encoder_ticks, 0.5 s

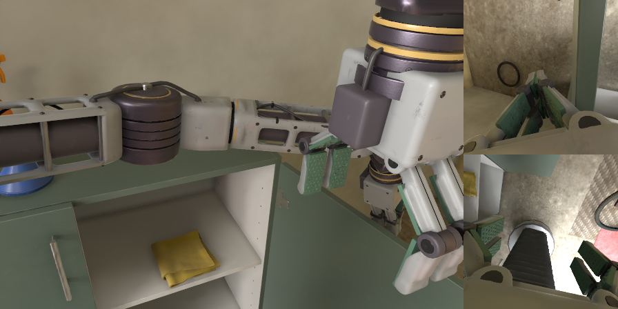R joints 115 19 -90 89 113 -98 72, 507 28 1100, 0 0 -100, 0 -100 0, 112. L joints 83 21 -87 42 78 -68 -46, 841 241 822, 32 1 -95, -88 -36 -30, 0. Torso joints 244. Camera 298 -137 1306, 37 78 -50, 91 -41 4
3355,2259,1027,3061,3338,929,2870,112,2995,2283,1055,2522,2931,1273,1524,0,244

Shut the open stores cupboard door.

3353,2261,1026,3065,3336,932,2872,112,2995,2328,1057,2637,2964,1110,1660,0,247
